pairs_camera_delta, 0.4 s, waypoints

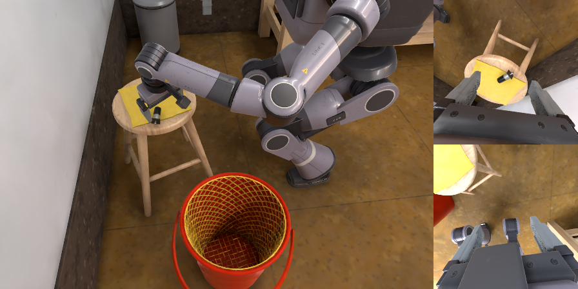R -38 -484 1053, 0 64 76, -12 -76 64, 94. L -150 -107 860, -5 35 94, -78 57 -26, 94. Camera 1169, 0 -64 -76

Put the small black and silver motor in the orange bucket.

R: position x=+0 y=+0 z=+0 | L: position x=-30 y=-61 z=+23 rotation rx=-10.5 ry=+12.7 rz=+19.7
